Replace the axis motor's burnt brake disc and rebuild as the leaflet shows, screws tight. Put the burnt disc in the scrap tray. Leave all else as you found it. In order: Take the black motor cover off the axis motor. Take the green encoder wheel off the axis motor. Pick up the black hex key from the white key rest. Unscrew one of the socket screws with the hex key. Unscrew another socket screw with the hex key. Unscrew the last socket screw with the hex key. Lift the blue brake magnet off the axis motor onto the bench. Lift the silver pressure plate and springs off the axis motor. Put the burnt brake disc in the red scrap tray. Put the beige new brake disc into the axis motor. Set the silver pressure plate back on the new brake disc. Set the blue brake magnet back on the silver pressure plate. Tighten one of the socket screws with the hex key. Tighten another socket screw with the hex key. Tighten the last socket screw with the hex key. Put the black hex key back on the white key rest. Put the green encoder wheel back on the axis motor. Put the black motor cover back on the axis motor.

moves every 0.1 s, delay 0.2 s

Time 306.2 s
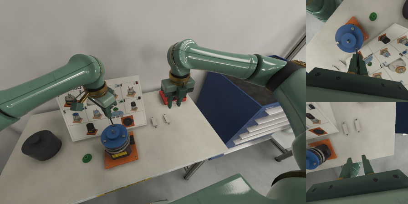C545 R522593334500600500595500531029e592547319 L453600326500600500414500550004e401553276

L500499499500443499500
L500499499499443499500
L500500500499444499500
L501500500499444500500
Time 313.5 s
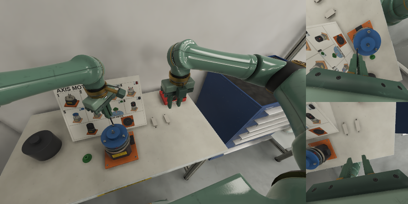C545 R522593334500600500595500531029e592547319 L453600326500600500479500402004e401535277

L500499500499443500500
L500500500499444500500
L500500500500443500500
L500499499500443500500
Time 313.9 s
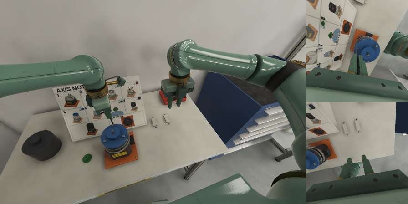C545 R522593334500600500595500531029e592547319 L453600326500600500548500412004e402530277

L500499499500443499500
L500499499500443499500
L500500499500444500500
L500500499500444500500
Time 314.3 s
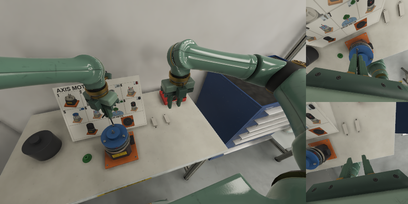C545 R522593334500600500595500531029e592547319 L453600326500600500599500485004e405522277

L500500500500443500500
L500499499500443499500
L500499500500455499500
L500499499500477500500
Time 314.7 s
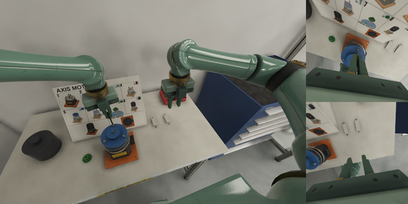C545 R522593334500600500595500531029e592547319 L453600326500600500578500562004e409515277

hold
hold
L500499500
L500500500
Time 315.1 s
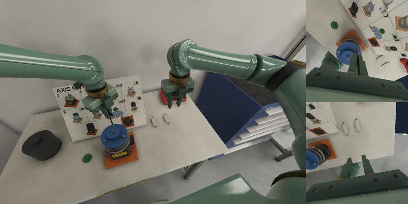C545 R522593334500600500595500531029e592547319 L453600326500600500556500583004e410513277

L501502499
L502503499
L501503499
L500502499
L500502499
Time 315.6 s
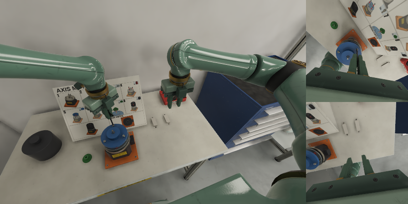C545 R522593334500600500595500531029e592547319 L453601326500600500556500583004e411514278

L500502499500512500500
L500502499500534500500
L499501499500551500500
L499501500500557500500
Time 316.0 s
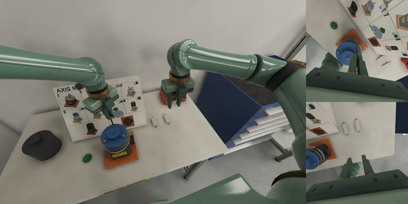C545 R522593334500600500595500531029e592547319 L453601326499600500565500576004e409516278

L499501500500558500500
L500501500500558500500
L500501501500557500500
L500501501500557500500
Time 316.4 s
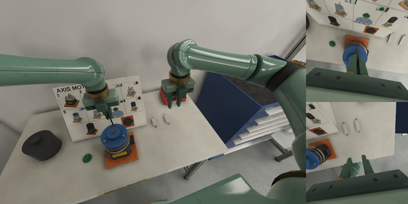C545 R522593334500600500595500531029e592547319 L453601326500600500600500506004e404524278

L500501500501557500500
L500501500501558500500
L500501501501558500500
L500500501501558500500
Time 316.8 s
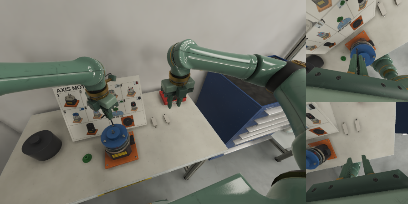C545 R522593334500600500595500531029e592547319 L453602326500600500573500431004e402531277

L500500501501557500500
L500500500501558500500
L500500500501557500500
L500500500501557500500
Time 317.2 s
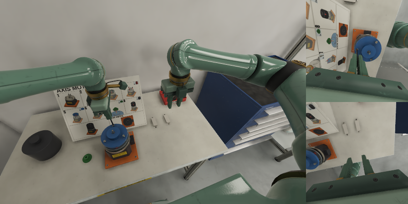C545 R522593334500600500595500531029e592547319 L453602326500600500499500400004e401538277

L500500500500557500500
L500500500501557500500
L500500500501557500500
L500500500501557500500
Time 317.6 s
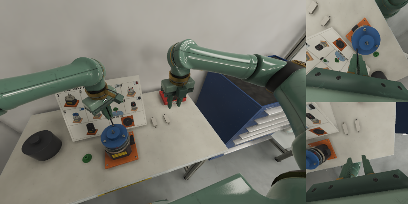C545 R522593334500600500595500531029e592547319 L453602326500600499426500433004e400545276

L500500500501557501500
L500500500501557501500
L500500500501557500500
L500500501501557500500
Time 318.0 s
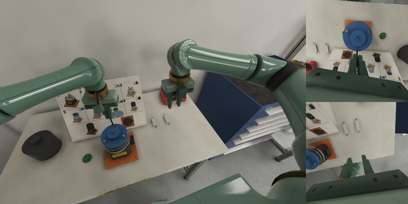C545 R522593334500600500595500531029e592547319 L453602326500600500400500508004e401551276

L500500501501557500500
L500500500501557501500
L499499500501545501500
L499496500501523500500
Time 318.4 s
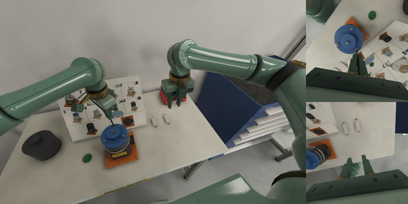C545 R522593334500600500595500531029e592547319 L453602326500600500438500579004e403557276

L499494500500505500500
L500495500500484500500
L501497500500462500500
L500499499500447500500
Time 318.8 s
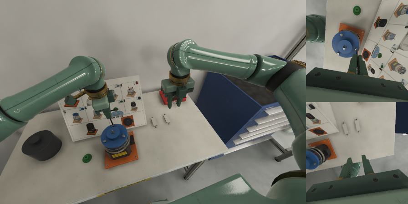C545 R522593334500600500595500531029e592547319 L453601326500600500463500593004e403557276

L500500499499443499500
L500499499500444499500
L500499499500443499500
L500499499500443500500
